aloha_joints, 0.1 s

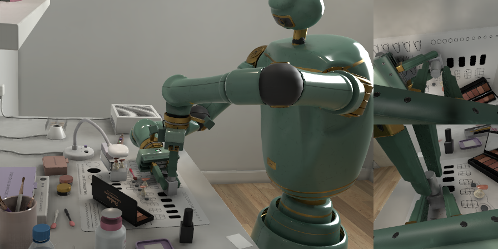R joints 61 2 -49 64 -106 78 -95, 537 140 769, -21 90 -38, 98 22 0, 27. L joints 117 32 -111 100 -109 88 -158, 536 143 812, 0 1 -100, 32 95 1, 27. Torso joints 180. Camera 824 1130 1243, -29 -91 -28, -96 27 10
[2.046, 0.553, -1.935, 1.753, -1.907, 1.541, -2.764, 0.25, 1.059, 0.027, -0.847, 1.119, -1.857, 1.355, -1.658, 0.25, 0.180]

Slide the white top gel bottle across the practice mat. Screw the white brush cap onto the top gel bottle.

[2.023, 0.563, -1.909, 1.755, -1.928, 1.558, -2.483, 0.25, 1.059, 0.027, -0.847, 1.117, -1.857, 1.355, -1.660, 0.00, 0.180]
